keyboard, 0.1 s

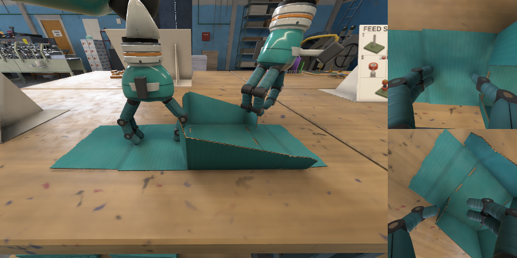R 150 121 271, -8 99 -6, -73 -10 -67, 48, tips 0 -33 130, 12 32 131, -12 32 131. L -82 169 240, -1 100 0, 100 1 1, 70, tips 0 44 144, 12 -43 145, -12 -43 145. Base. Head 0 32. Camera 1066, 0 53 85, 100 0 0

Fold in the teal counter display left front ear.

R> d3 r1 s8 e7 j1 x1 L> x2
